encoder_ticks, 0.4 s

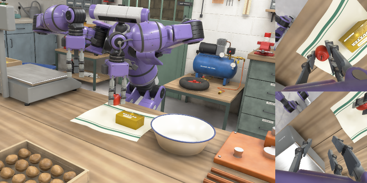R joints 134 48 -68 97 -77 101 -51, 565 50 948, 0 0 -100, 75 66 0, 65. L joints -28 126 68 107 108 -80 10, 550 267 866, 0 0 -100, 57 82 0, 39. Torso joints 245. Camera 1435 913 1264, -81 -49 -31, -53 84 7
3576,2590,1271,3148,1171,3195,1472,65,1731,3486,2822,3270,3282,1138,2161,39,245

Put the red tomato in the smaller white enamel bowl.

3576,2590,1270,3147,1170,3195,1472,65,1806,3460,2838,3195,3306,1026,2046,35,245
